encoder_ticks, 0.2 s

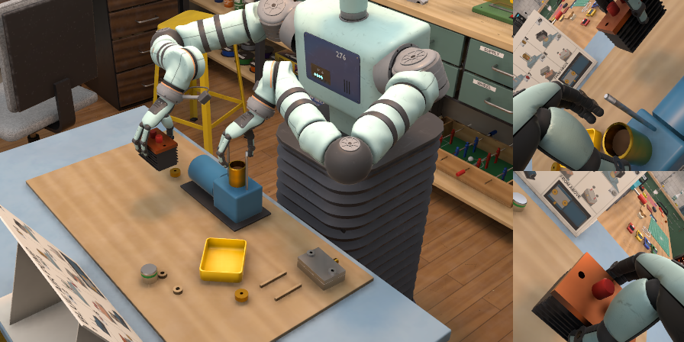R joints 65 52 -47 117 81 -112 104, 520 -143 966, 0 0 -100, 100 -1 0, 52, tips 12 7 104, 17 71 105, 3 71 105. L joints 80 35 -64 129 94 -132 141, 401 6 967, 0 0 -100, -99 12 0, 56, tips 13 -5 105, 18 -73 106, 3 -74 105. Torso joints 229. Base. Camera 1161 1010 1767, -53 -65 -55, -78 63 1
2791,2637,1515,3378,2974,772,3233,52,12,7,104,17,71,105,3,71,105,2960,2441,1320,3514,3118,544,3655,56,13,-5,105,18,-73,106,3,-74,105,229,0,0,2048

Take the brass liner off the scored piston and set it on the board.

2794,2638,1515,3378,2978,770,3235,37,15,44,95,17,44,100,3,57,102,2960,2442,1320,3515,3118,544,3656,56,13,-5,105,18,-74,106,3,-74,106,229,0,0,2048
